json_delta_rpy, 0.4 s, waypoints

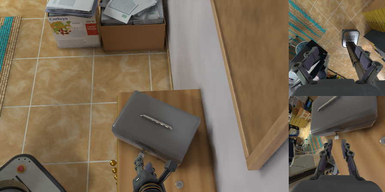R 423 -516 72, 48 59 -65, 21 -79 -57, 28. L 402 336 431, 0 0 -100, 0 -100 0, 106. Camera 188 -743 998, 38 36 -85, 67 -74 -1

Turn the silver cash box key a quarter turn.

{"right": {"position": {"x": 20.6, "y": 31.7, "z": -33.4}, "rotation": {"roll": 0.3, "pitch": -0.4, "yaw": 0.0}}, "left": {"position": {"x": 0.3, "y": 0.3, "z": -0.1}, "rotation": {"roll": 0.0, "pitch": -0.1, "yaw": 0.0}}}
